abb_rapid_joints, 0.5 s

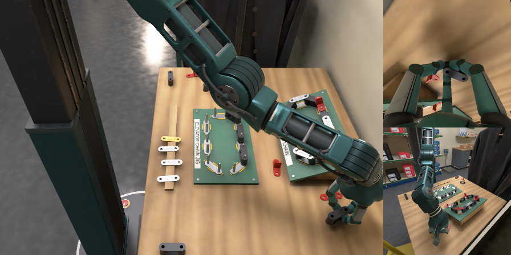R joints 34 44 38 37 -61 113, 574 -263 33, 0 1 -100, -93 -36 -1, 13, tips 0 -15 152, 13 7 152, -13 8 152. Torso joints 776. Base. Camera 177 -681 752, 4 71 -70, 100 -5 1
MoveAbsJ [34.1,43.7,37.8,37.3,-61.3,112.6], vmax, fine, tool0;
g_MoveTo 12.9;
Set_thumb [0.0,-14.7,152.0];
Set_index [12.6,7.2,152.1];
Set_middle [-13.1,7.6,151.8];
Set_torso [775.8];
Set_base [0.0,0.0,0.0];

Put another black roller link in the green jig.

MoveAbsJ [33.9,30.4,72.4,31.2,-77.7,128.5], vmax, fine, tool0;
g_MoveTo 0.0;
Set_thumb [0.0,-3.7,146.9];
Set_index [-1.4,-0.7,144.1];
Set_middle [-0.2,0.1,144.3];
Set_base [0.1,0.0,0.0];
